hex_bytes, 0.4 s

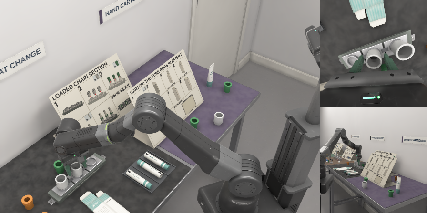R -321 1237 981, 0 100 0, -79 0 -61, 60. Base. Camera 1307, 1 67 74, 100 -2 0

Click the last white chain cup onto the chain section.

8097FD7F6800800800746800800800
